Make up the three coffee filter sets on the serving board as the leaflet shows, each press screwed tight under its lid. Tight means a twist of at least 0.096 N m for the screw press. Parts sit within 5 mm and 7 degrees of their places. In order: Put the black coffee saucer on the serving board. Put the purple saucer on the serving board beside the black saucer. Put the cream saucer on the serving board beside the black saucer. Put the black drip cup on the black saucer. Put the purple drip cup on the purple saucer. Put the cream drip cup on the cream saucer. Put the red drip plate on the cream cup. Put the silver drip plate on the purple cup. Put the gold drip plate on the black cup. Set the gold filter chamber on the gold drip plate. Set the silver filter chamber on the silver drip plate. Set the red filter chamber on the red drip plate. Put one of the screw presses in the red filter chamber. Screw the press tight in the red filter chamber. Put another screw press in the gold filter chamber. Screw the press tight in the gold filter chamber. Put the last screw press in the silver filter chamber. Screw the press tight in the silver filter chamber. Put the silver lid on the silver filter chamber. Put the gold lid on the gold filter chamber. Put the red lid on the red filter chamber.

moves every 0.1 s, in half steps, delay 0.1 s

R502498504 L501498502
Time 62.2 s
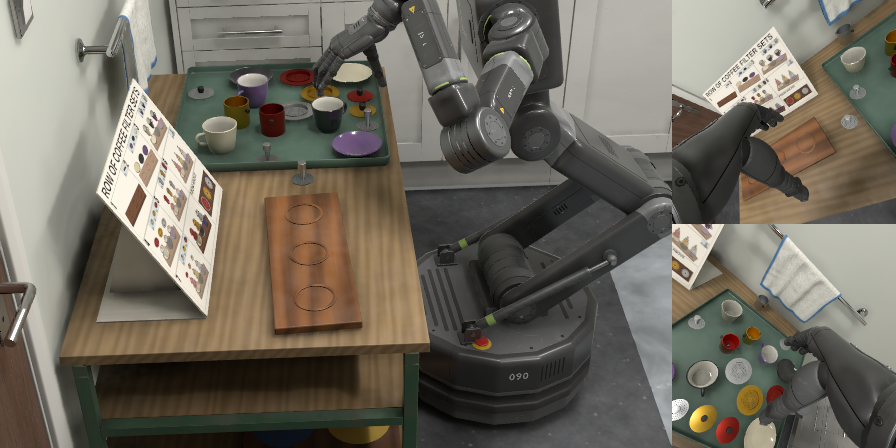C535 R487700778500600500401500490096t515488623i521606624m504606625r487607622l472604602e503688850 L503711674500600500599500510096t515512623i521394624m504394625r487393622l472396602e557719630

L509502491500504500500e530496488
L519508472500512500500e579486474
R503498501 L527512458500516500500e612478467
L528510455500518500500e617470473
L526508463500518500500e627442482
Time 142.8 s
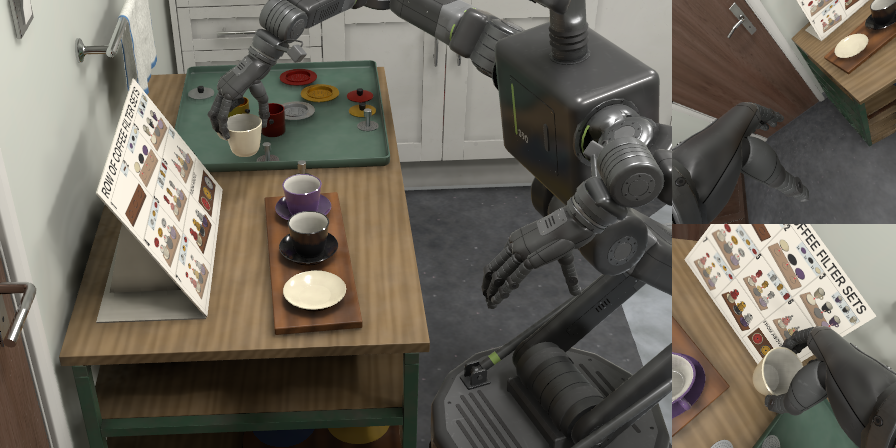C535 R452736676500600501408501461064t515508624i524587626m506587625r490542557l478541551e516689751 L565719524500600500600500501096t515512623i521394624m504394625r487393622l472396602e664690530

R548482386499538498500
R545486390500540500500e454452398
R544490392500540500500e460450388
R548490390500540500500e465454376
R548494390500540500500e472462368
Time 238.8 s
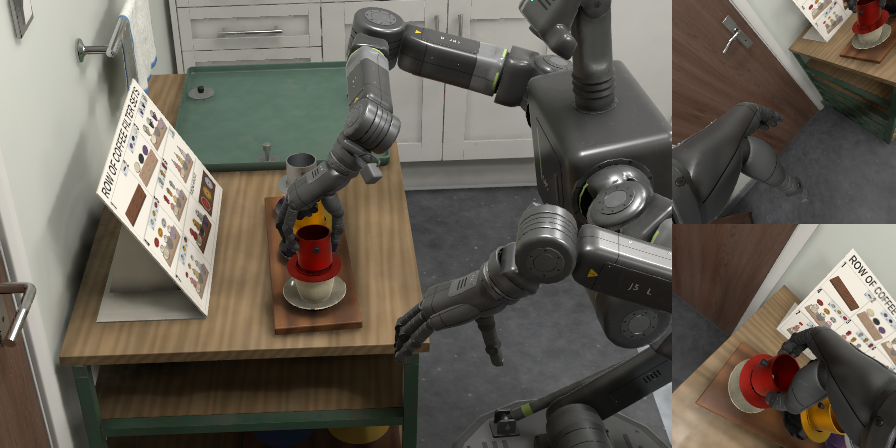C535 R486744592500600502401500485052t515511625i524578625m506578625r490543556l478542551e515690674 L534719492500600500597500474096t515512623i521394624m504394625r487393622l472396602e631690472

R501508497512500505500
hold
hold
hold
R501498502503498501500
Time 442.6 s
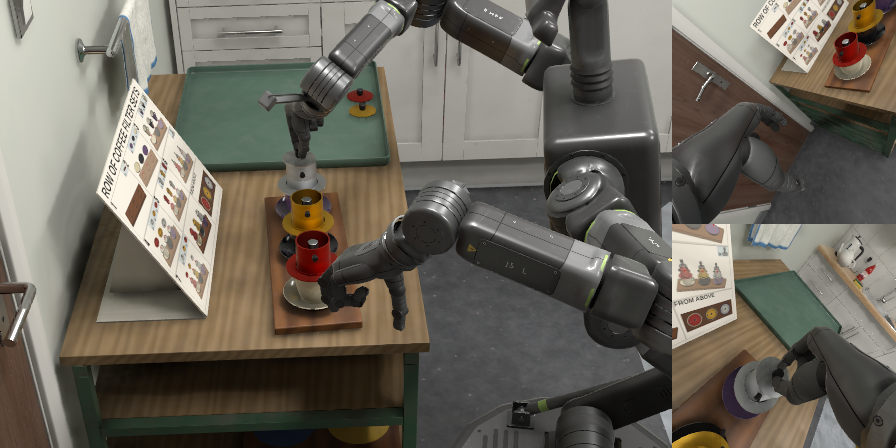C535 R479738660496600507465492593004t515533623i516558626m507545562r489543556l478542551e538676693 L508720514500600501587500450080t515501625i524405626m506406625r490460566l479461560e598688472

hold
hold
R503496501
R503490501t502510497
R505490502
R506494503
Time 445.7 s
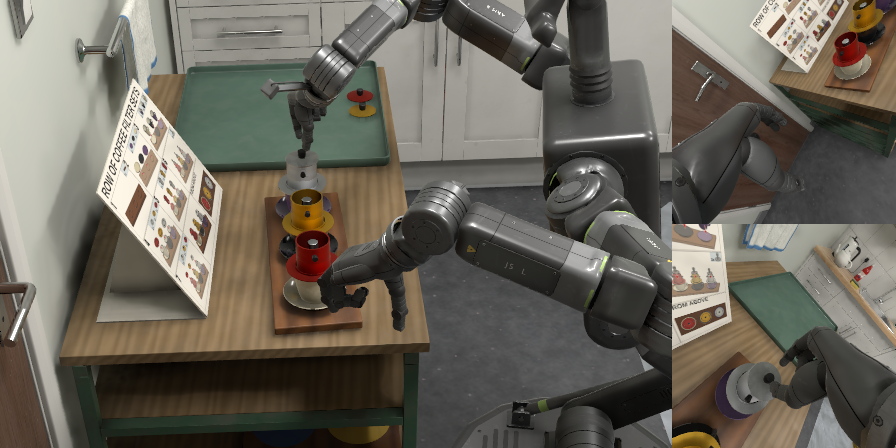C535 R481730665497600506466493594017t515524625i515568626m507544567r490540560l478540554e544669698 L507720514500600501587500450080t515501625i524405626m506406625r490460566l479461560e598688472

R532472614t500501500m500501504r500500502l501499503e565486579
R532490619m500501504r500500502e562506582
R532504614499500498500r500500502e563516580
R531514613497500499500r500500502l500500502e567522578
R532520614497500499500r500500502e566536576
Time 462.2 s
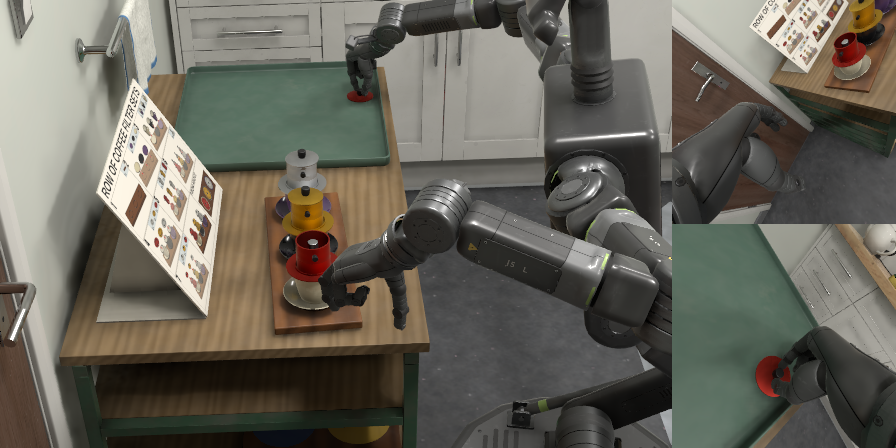C535 R509772793500600500442500581005t515531625i516560626m506543574r490540566l478540559e593703742 L508719515500600501587500450080t515501625i524405626m506406625r490460566l479461560e598688472

Rt500501500i500496499
Rt501506498i501493497m500500499r500500499
Rt501511496i502489495m500500497r500500497l501500498
Rt501513496i502489496
Ri502488496m500500497r500500497l501501497
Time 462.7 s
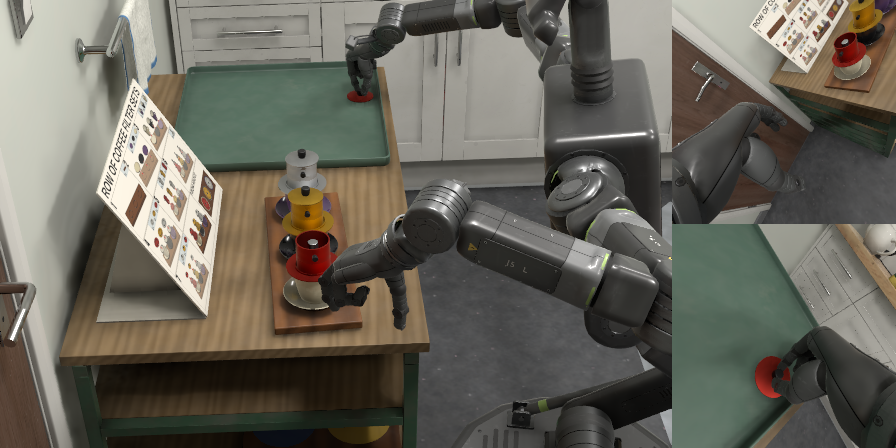C535 R509772793500600500442500581003t515532624i516558626m506544571r490540564l479540557e593703742 L508719515500600501587500450080t515501625i524405626m506406625r490460566l479461560e598688472

Rm500500497r500500497
R502498499m500500497l501500498
Rm500500497r500500497l500500498
hold
Rm500500497r500501497l500500498
hold
Rm500500497r500501497l500501498
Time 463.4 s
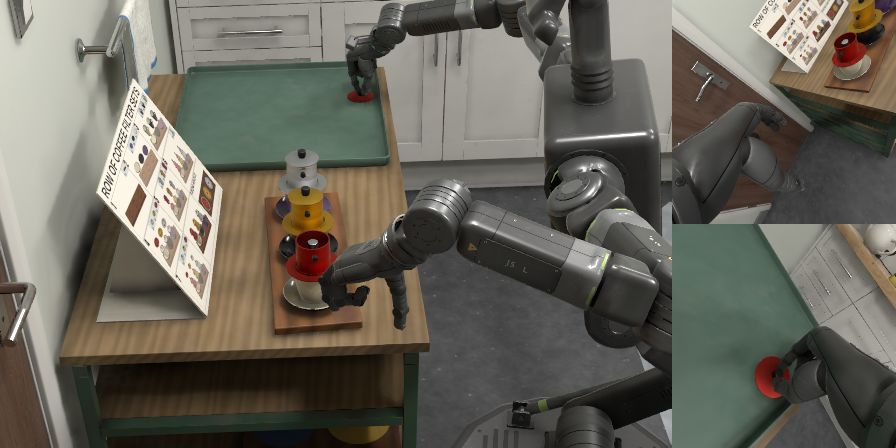C535 R509772793500600500442500581004t515532624i516557626m506544566r490541559l479540553e593703742 L508719515500600501587500450080t515501625i524405626m506406625r490460566l479461560e598688472

R501486497
R500464496
R497442477500498500500t502512496m500501498r500501499l500501499
R494430446500494500500
R490430414500492500500
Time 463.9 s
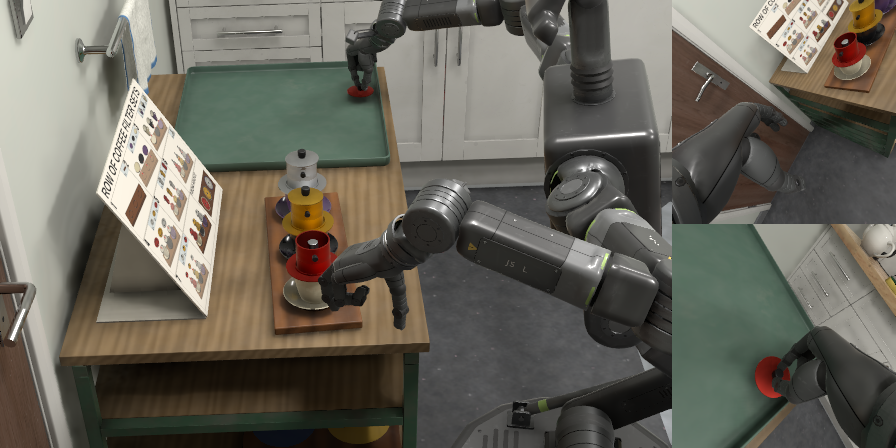C535 R509764789500600500440500580004t515532624i516557626m506545563r490542556l478542551e597702742 L508719515500600500587500450080t515501625i524405626m506406625r490460566l479461560e598688472

R489436395500490500500r500502499
R487444382500490500500
R488450380499492498500
R485456379499492498500
R482460378499490498500e488484499
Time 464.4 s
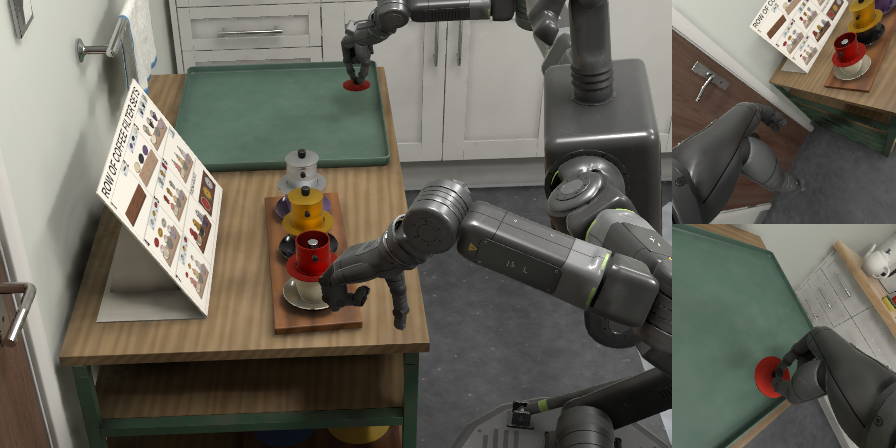C535 R506752765500600501435499576004t515532624i516557626m506545563r490543556l478542551e601700743 L508719514500600501587500450080t515501625i524405626m506406625r490460566l479461560e598688472

R483462375497490499500e480480497
R486460373497490499500e477474494
R489462374500492500500e468474492
R485464374500490500500e460468490
R484468377499490498500
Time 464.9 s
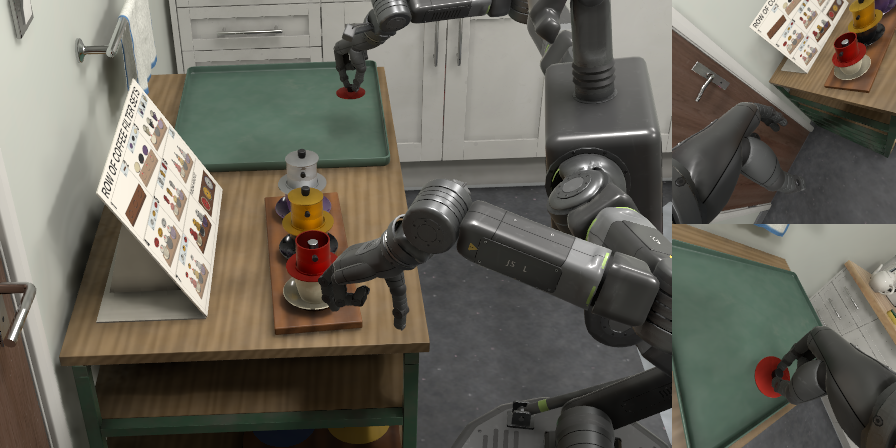C535 R503742735499600501430499571004t515532624i516557626m506545563r490543556l478542551e595695742 L508719514500600501587500450080t515501625i524405626m506406625r490460566l479461560e598688472

R485468379497490499500
R487468378499492498500
R488470377499492498500e432458471
R486472373500490500500e428452464
R486474373498490501500
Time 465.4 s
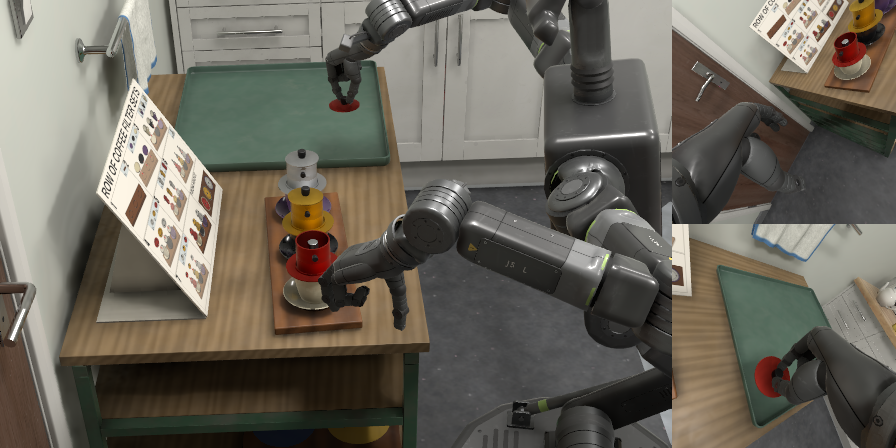C535 R499735703500600500424500565004t515533624i516557626m506545563r490543556l478542551e580685736 L508719514500600501587500450080t515501625i524405626m506406625r490460566l479461560e598688472

R488478372498490501500
R487480375499492498500
R489482374499490498500e422456435
R488480372500490500500
R488480372498490501500
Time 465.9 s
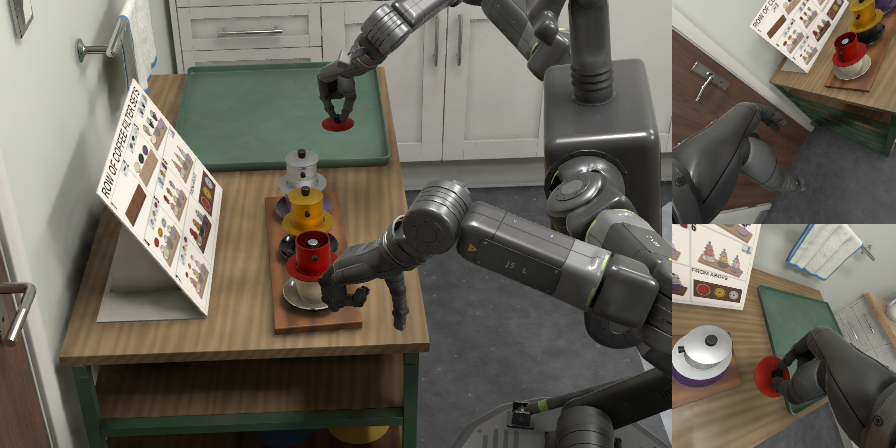C535 R496731675500600500420500560004t515533624i516557626m506545563r490543556l478542551e562676722 L507719514500600501587500450080t515501625i524405626m506406625r490460566l479461560e598688472

R486482373498492501500
R484484377499492498500e432472412
R482484378500490500500e437474404
R483484375500490500500e445474402
R486486373498490501500
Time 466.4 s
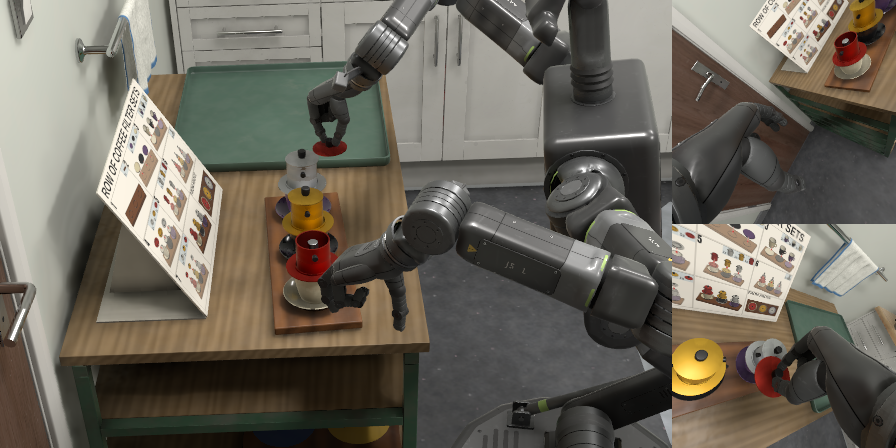C535 R492726642501600501415500553004t515533624i516557626m506545563r490543556l478542551e546669700 L507720514500600501587500450080t515501625i524405626m506406625r490460566l479461560e598688472

R488486372498492501500
R490488371498492501500
R486490373498492501500e466496386
R485498374498490501500e473500387
R485508383500490500500e473520394
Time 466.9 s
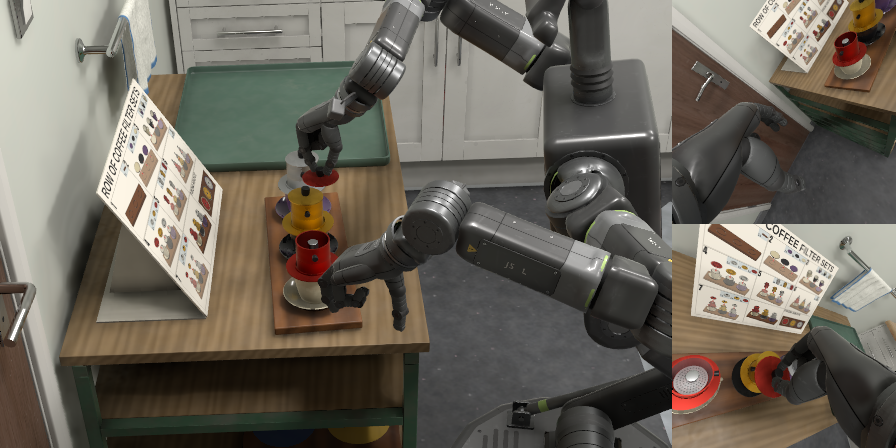C535 R488724614501600500412500548004t515533624i516557626m506545563r490543556l478542551e536668674 L507720514500600501587500450080t515501625i524405626m506406625r490460566l479461560e598688472

R490522397500492500500e464556408
R493534420498494501500e465570430
R496544446498494501500
R498536471
hold
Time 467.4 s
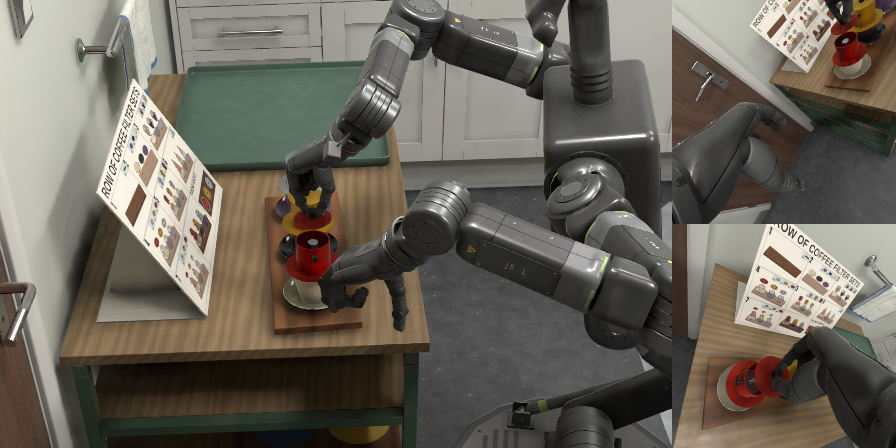C535 R486732593501600500409501542004t515533624i516557626m506545563r490543556l478542551e530679659 L507720514500600501587500450080t515501625i524405626m506406625r490460566l479461560e598688472

R504504498
R503498501
hold
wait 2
R502498504
hold
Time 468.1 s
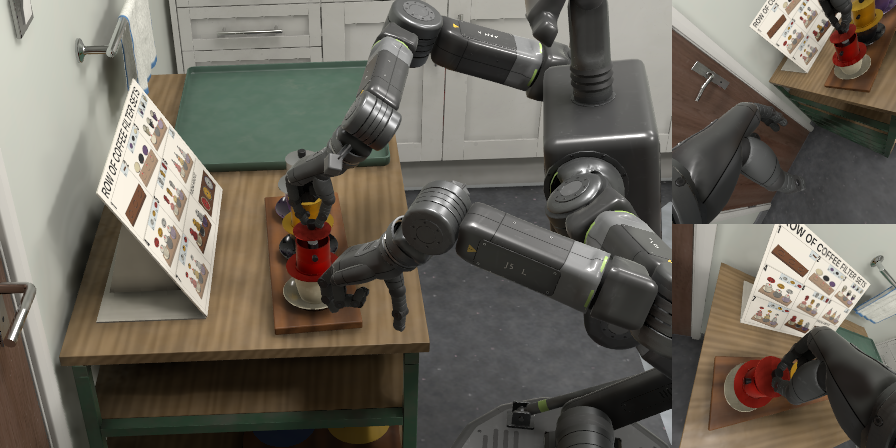C535 R486733592501600500409501542004t515533624i516557626m506545563r490543556l478542551e530680659 L507720514500600501587500450080t515501625i524405626m506406625r490460566l479461560e598688472

hold
R502498504
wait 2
R502508504501500502500
R501518506e493522499
R503524505e490530499
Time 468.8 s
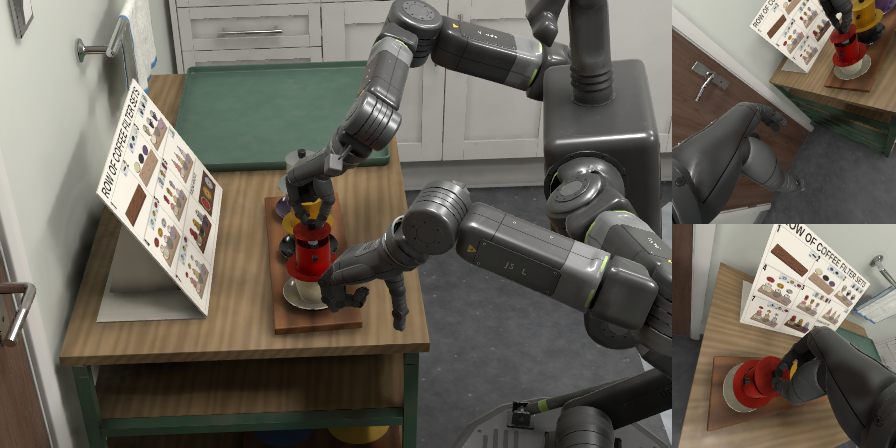C535 R486736593500600500409500542004t515533624i516557626m506545563r490543556l478542551e529681659 L507719514500600501587500450080t515501625i524405626m506406625r490460566l479461560e598688472

R502518504e490532499
R503514501
R501508502
hold
hold
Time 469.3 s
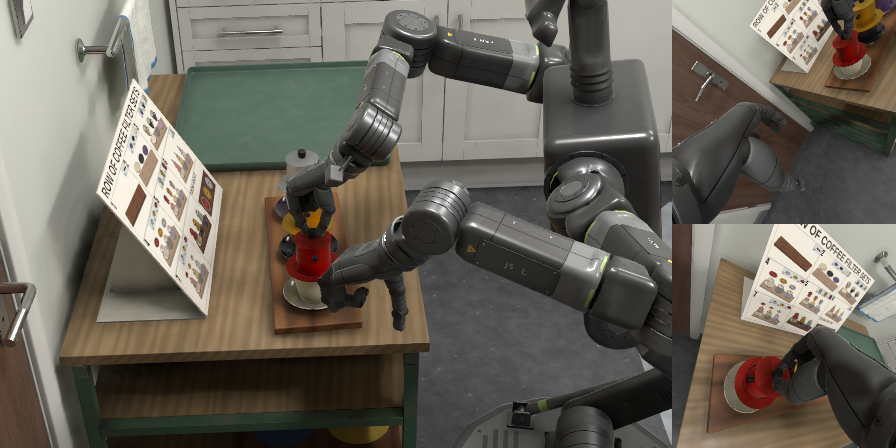C535 R486739593500600500409500542004t515533624i516557626m506545563r490543556l478542551e528686660 L507720514500600501587500450080t515501625i524405626m506406625r490460566l479461560e598688472

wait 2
R503498501t501506499i501494498
Rt499500500i500499500
Rt500499500i500501500
R501498502t500499500i500502500
Rt501498500i500502500
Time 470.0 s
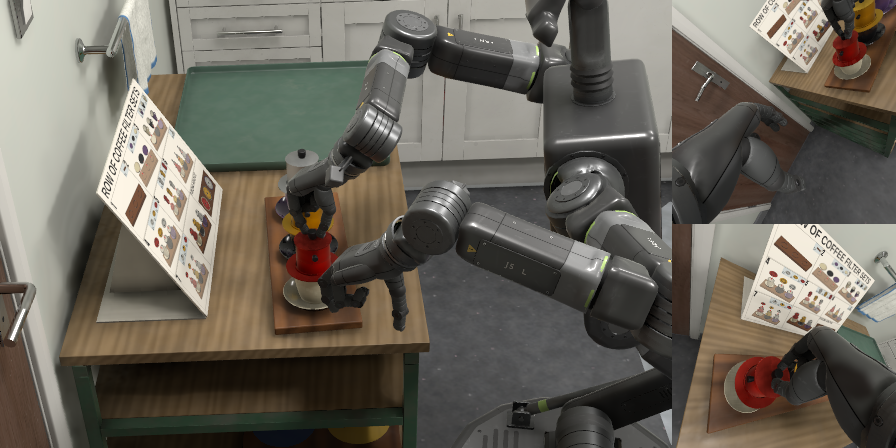C535 R486739593500600500409500542007t515531624i516559626m506545563r490543556l478542551e528686660 L507720514500600501587500450080t515501625i524405626m506406625r490460566l479461560e598688472

R501496502t500498500i499503500
R504478503t500493500i499509500m500499504r500498504l501498502
R505456509t499495500r500499503l500499503
R500444538498500501500t500497500m500499508r500498507l501498505
R495448575496500502500m500500505r500500504l500499503
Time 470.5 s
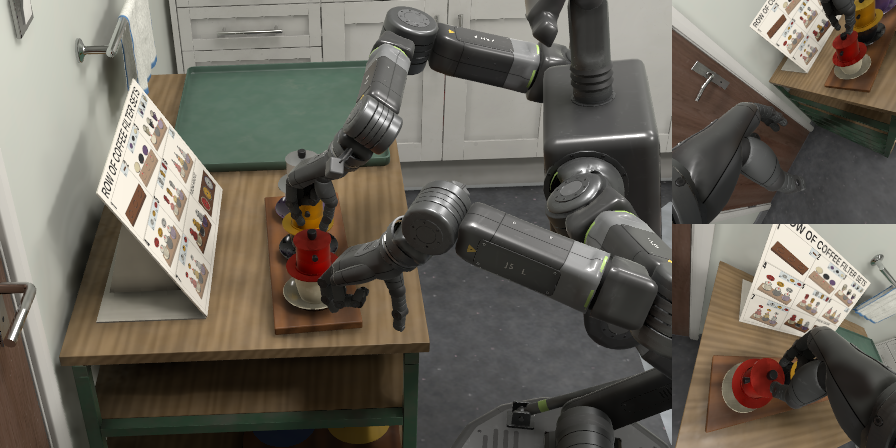C535 R486732595500600500409500542016t515525624i515568626m507544567r490542559l478541554e529683662 L507720514500600501587500450080t515501625i524405626m506406625r490460566l479461560e598688472

R490462608495500503500m500500504r500500504e515480599
R491476618496500505500m500500502r500500502l500500502
R493492613495500503500m500500502
R493502597495500503500m500500502r500500502
R493514572m500500502r500500502l500500502
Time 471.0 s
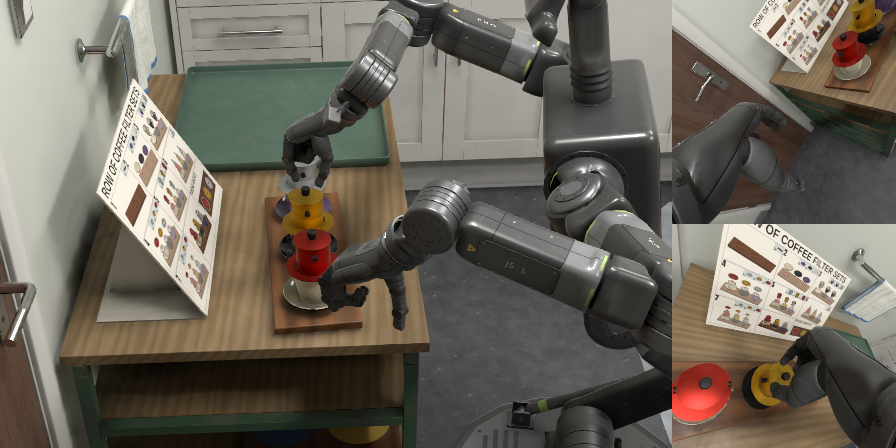C535 R483728620497600496409499542016t515525624i515569626m507543572r490541564l478540558e533682687 L507719514500600501587500450080t515501625i524405626m506406625r490460566l479461560e598688472

R495522550m500500502
R498518526r500499501
hold
Rl501499501
hold
hold
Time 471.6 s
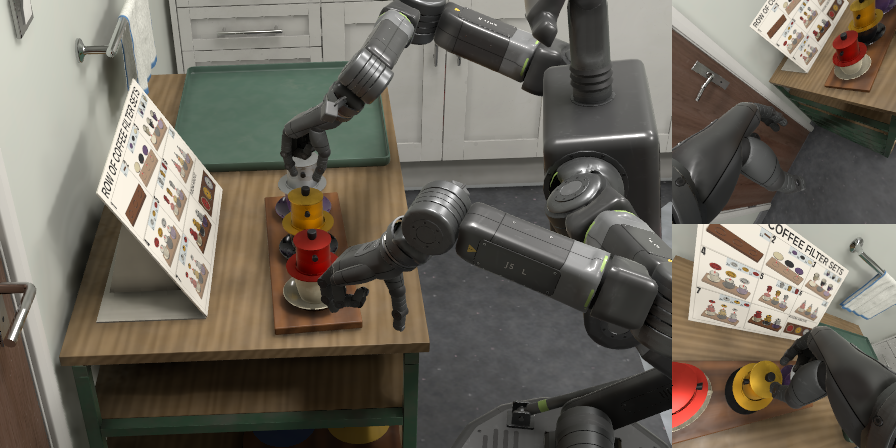C535 R482731626497600496409499542016t515525624i515569626m507543574r490540566l479539560e535685693 L507720514500600501587500450080t515501625i524405626m506406625r490460566l479461560e598688472

R501510502
R502522499e496508497
R501532497e496508497
R499528498e495510496
R500522500499500503500
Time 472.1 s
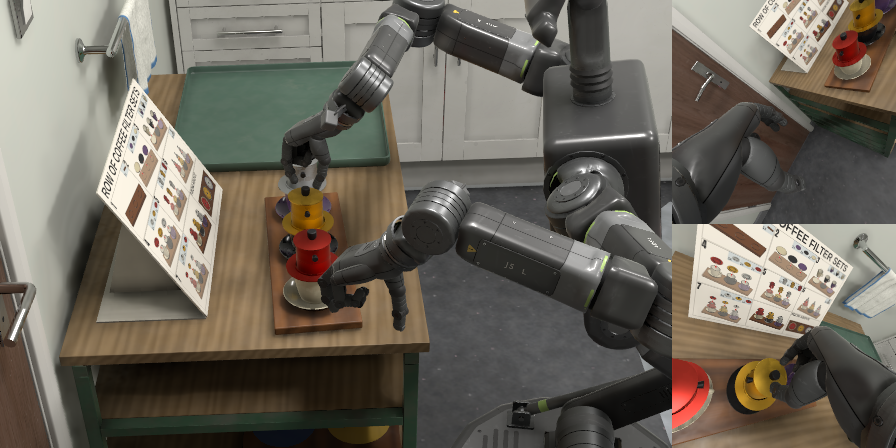C535 R482737626497600496409499542016t515525624i515569626m507543574r490540566l479539560e534686692 L507719514500600501587500450080t515501625i524405626m506406625r490460566l479461560e598688472

R503516501
hold
R501502502
hold
Rt500505500i500493499
hold
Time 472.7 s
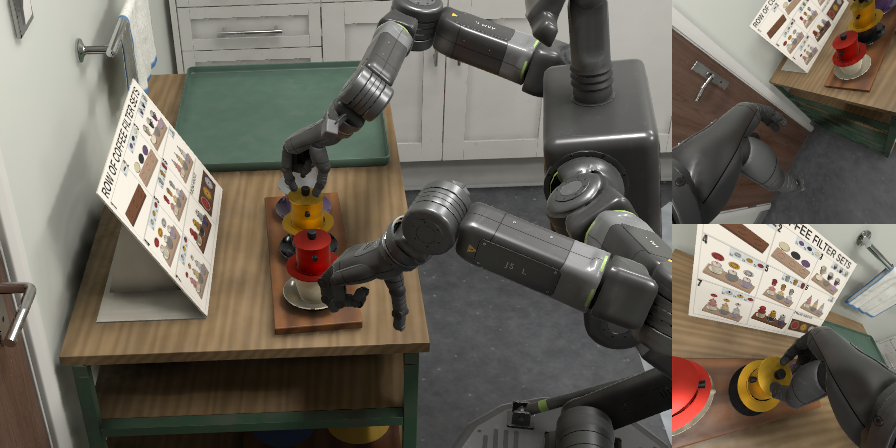C535 R482739626496600495409498542013t515527624i515566626m507543574r490540566l479539560e534688693 L507720514500600501587500450080t515501625i524405626m506406625r490460566l479461560e598688472

hold
Rt500504500i501495500
Rt500504500
Ri501496500
Rt500504500i500495500
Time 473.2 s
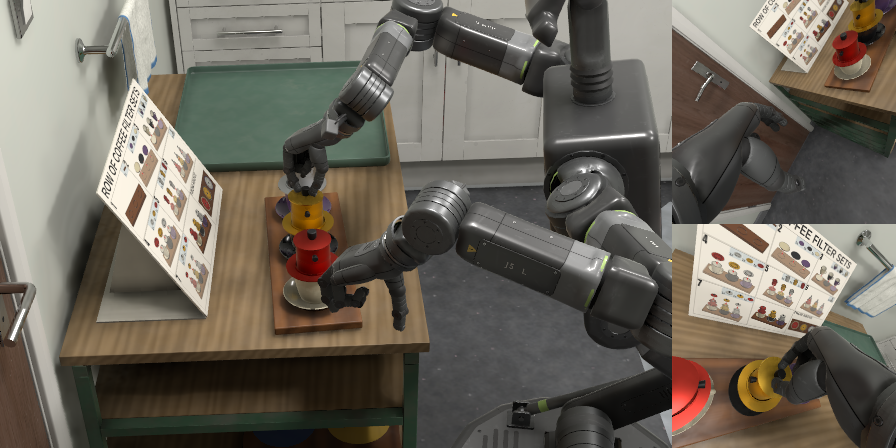C535 R482738626496600495409498542005t515532624i516560626m507543574r490540566l479539560e534688693 L507720514500600501587500450080t515501625i524405626m506406625r490460566l479461560e598688472

Rt500503499i500497499l500500499
Rt501507498i501493498m500500498r500500498l500500498
Rt501510496i502491496m500500497r500500497l501500497
hold
Rt500510497i501490497m500500497r500500497l501501497
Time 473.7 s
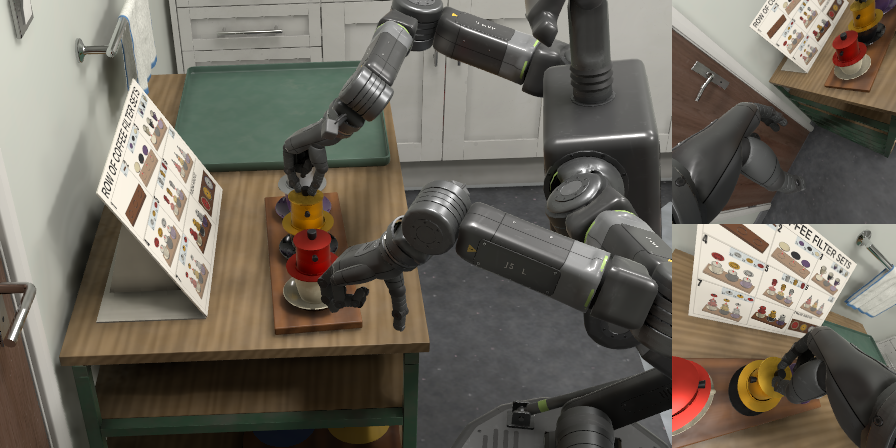C535 R482739626496600495409498542003t516533624i516559625m507543572r491540563l479539557e534688693 L507720514500600501587500450080t515501625i524405626m506406625r490460566l479461560e598688472

Rm500500497r500500497
Ri501489497m500500497l500500498
Rt501511497m500500497r499500497l500500498
R504496503i502489496m500500497l500500498
R504482503m500500497r500501497l500501498
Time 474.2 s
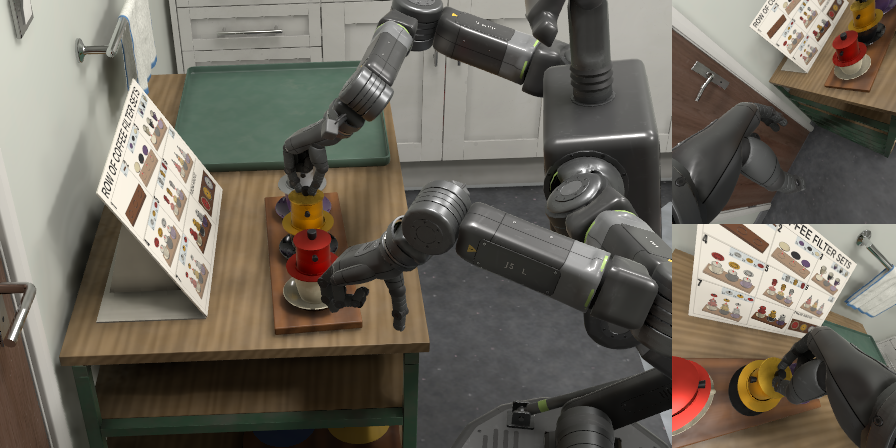C535 R482738626496600495409498542003t515533624i516558625m507544567r490540559l479540554e534688693 L507720514500600501587500450080t515501625i524405626m506406625r490460566l479461560e598688472

R504466503502500499500
R504452503505500497500m500500497r500501498l500501498
R505452502506500494500
R504478500506500494500
R503510501506500494500m500501499r500501499l500501499
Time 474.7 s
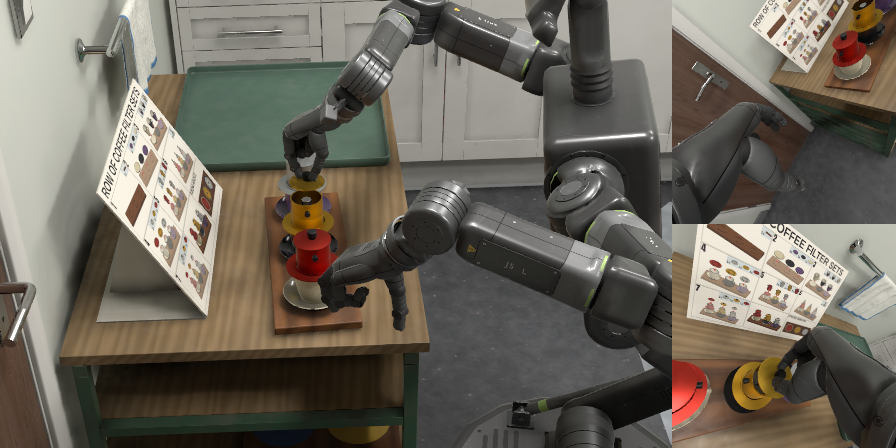C535 R483731626499600499409499542003t515533624i516558625m507544563r490541557l479541551e534683691 L507719514500600501587500450080t515501625i524405626m506406625r490460566l479461560e598688472

R503520501
hold
Rt502511497r499501499
hold
hold
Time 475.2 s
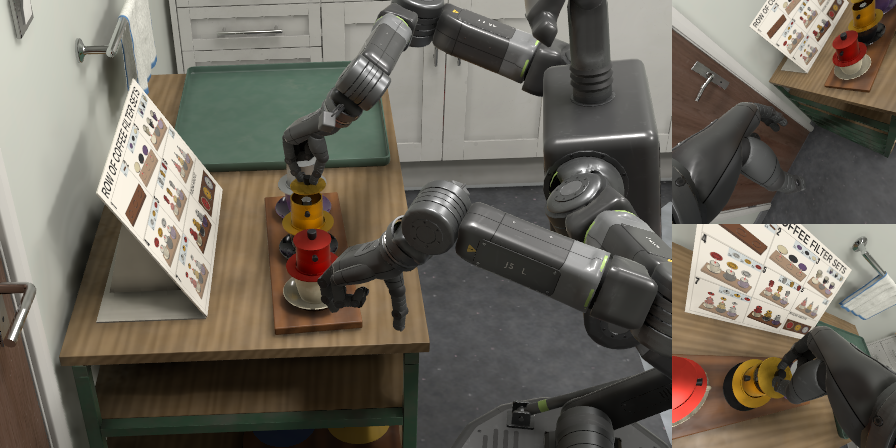C535 R483733626500600501409500542003t515533624i516558625m507545563r490542556l478542551e534685690 L507720514500600501587500450080t515501625i524405626m506406625r490460566l479461560e598688472

R500510500502500504500
R500522500501500506500e498502496
R502528499e497508499
R503522501
R503516501
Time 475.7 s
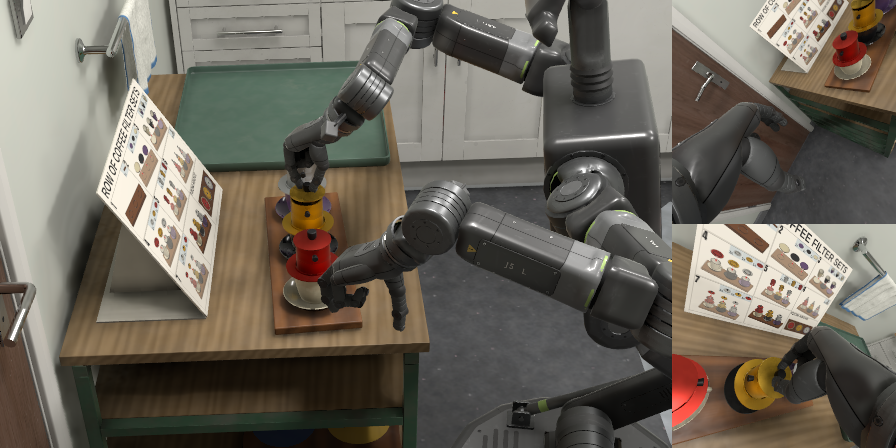C535 R483738626497600501409497542003t516533624i516558625m507545563r490543556l478542551e533686690 L507720514500600501587500450080t515501625i524405626m506406625r490460566l479461560e598688472

R502508504
hold
hold
R501502502
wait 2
R503496501
R501490502
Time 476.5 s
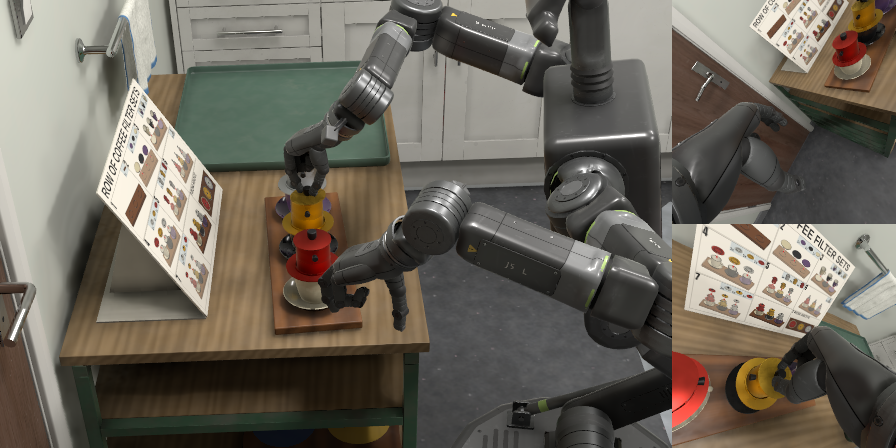C535 R483739626497600501409497542003t516534624i516558625m507545563r490543556l478542551e533687690 L507720514500600501587500450080t515501625i524405626m506406625r490460566l479461560e598688472

R499490503
R496494502
R498500501
R500506500
R501508502
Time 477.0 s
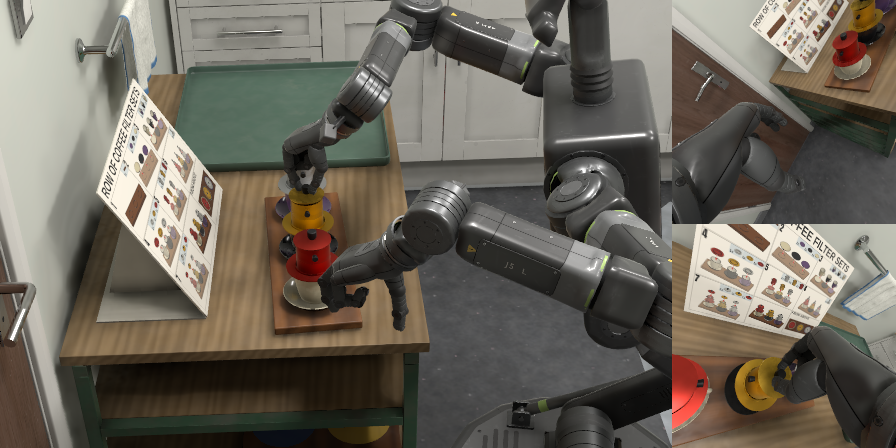C535 R482738626497600501409497542003t516533624i516558625m507545563r490543556l478542551e533687690 L507720514500600501587500450080t515501625i524405626m506406625r490460566l479461560e598688472

R501508502
hold
R501502502
hold
hold
R501500502t500505499i501495499
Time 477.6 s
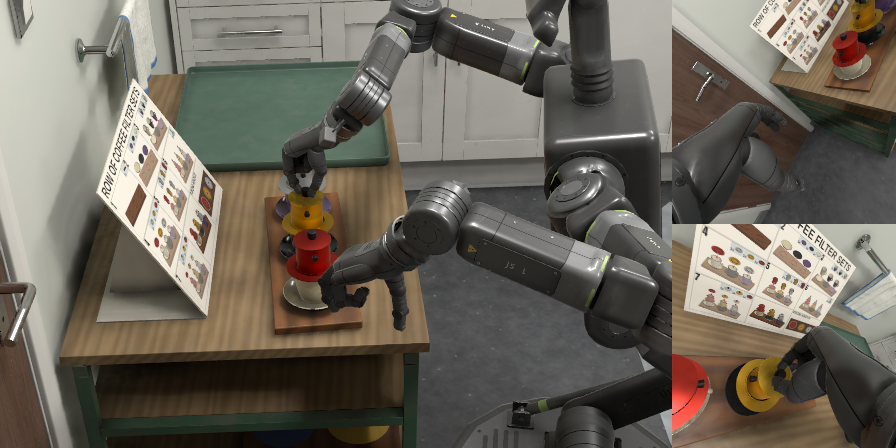C535 R482739626497600501409497542005t515532624i516560626m507545563r490543556l478542551e533687690 L507720514500600501587500450080t515501625i524405626m506406625r490460566l479461560e598688472

Rt500501500i500500501
R503500501t500499500i500501500
Rt500498500i500501500
Rt500498500i499502499
R502496504t500497500i499503500
R506476503t500493500i499508500m500499504r500500503l500499503
R513452507500498500500r500499503
R528432526500494500500t500497500m499499508r500498507l501498506e524464532
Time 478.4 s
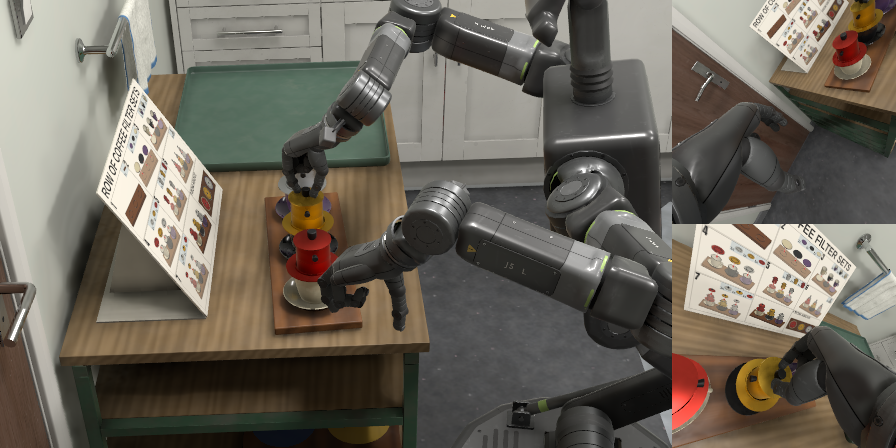C535 R483736626497600501409497541015t515526624i515566626m507544566r490542558l478541553e533686690 L507720514500600501587500450080t515501625i524405626m506406625r490460566l479461560e598688472

R542426552500490500500r500499504l500499504e539458556
R557434576499486498500l500500503
R565448588499486498500m500500502r500500502l500500502
R569458595499486498500m500500502
R569462599501486497500m500500502r500500502
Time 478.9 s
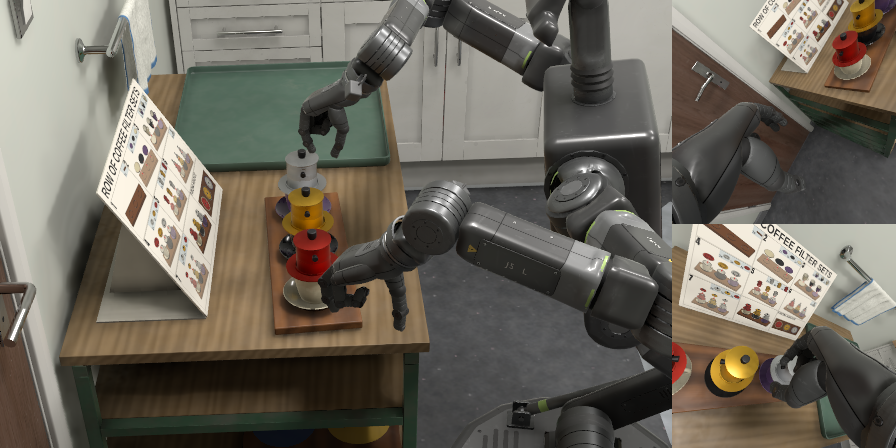C535 R494723640498600500406498533016t515525624i515569626m506543572r490541563l478540557e546680709 L507719514500600501587500450080t515501625i524405626m506406625r490460566l479461560e598688472

R569466599501486497500m500500502r500500502l501500501e591506597
R567470600501486497500e598510590
R566474598501486497500l501500501
R562478594500486496500m500501501r500499501l500499501
R554484580500488496500
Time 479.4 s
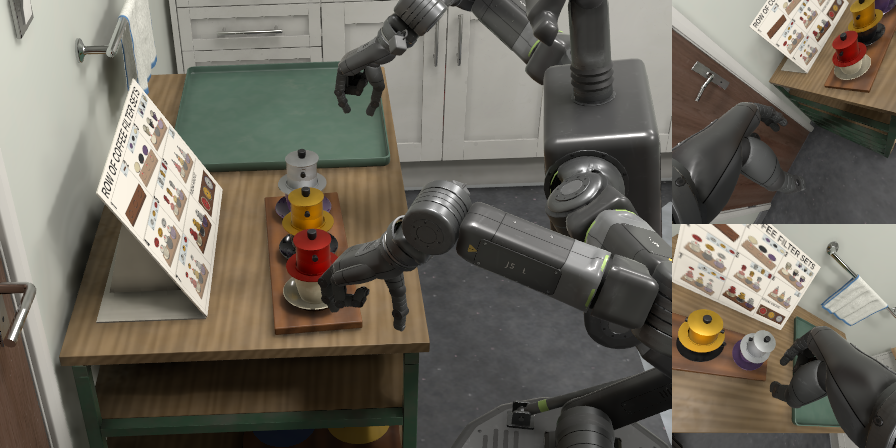C535 R511715666499600501402499521016t515526624i515569626m506543574r490541565l479539559e570684731 L508719514500600501587501450080t515501625i524405626m506406625r490460566l479461560e598688472

R545490562499492498500
R527494538
R511498517500498500500
hold
hold
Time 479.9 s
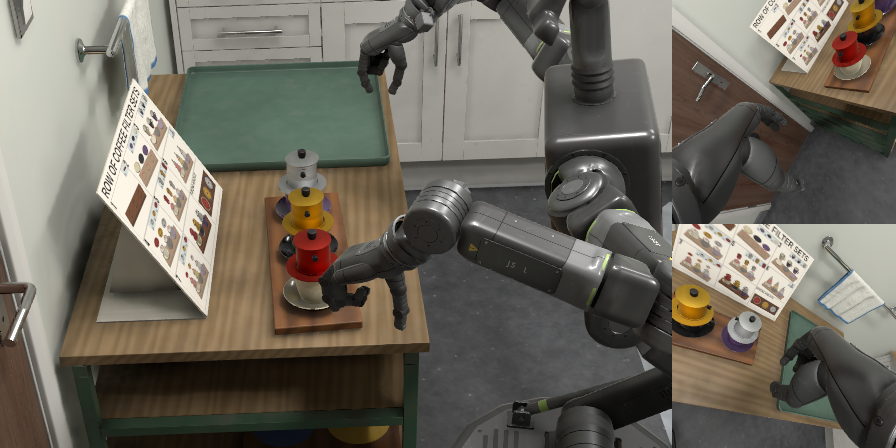C535 R517714674500600500401500517016t515526624i515569626m506544574r490540566l478539560e580687736 L508719514500600501587501450080t515501625i524405626m506406625r490460566l479461560e598688472

hold
hold
hold
hold
hold
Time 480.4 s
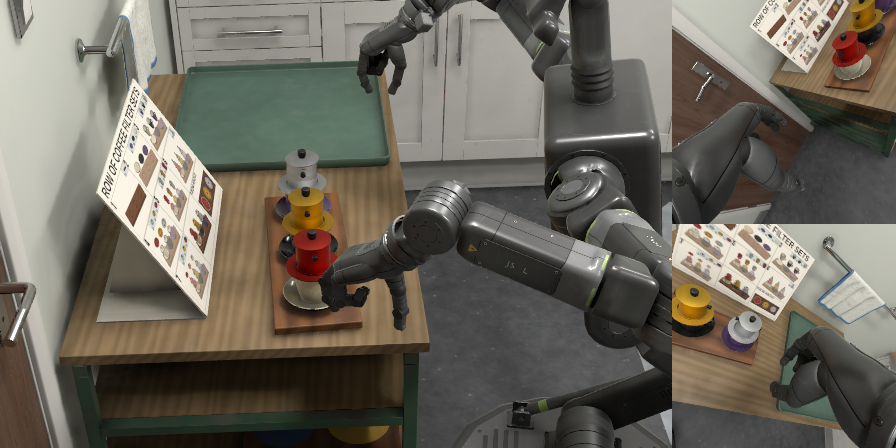C535 R517714674500600500401500517016t515526624i515569626m506544574r490540566l478539560e580687736 L508719514500600501587500450080t515501625i524405626m506406625r490460566l479461560e598688472

hold
hold
hold
hold
hold
